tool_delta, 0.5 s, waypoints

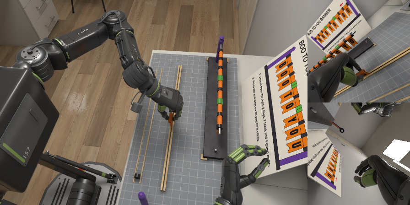R 220 606 257, 91 -12 40, -42 -27 87, 6, tips 15 36 124, 21 58 125, 4 58 125, -13 58 122, -28 60 109. L 6 762 485, 0 100 0, -99 0 16, 3, tips 15 -33 124, 16 -57 125, 6 -44 67, -10 -41 59, -21 -40 54. Base. Camera 844, -6 81 59, 100 7 0

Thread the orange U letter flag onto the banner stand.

R499499500500500500501t500499500i500500500m500500500r500500500l500500500 L500500486500500501498t501488497i502510496m500500497r500500499l500498497 B500500500
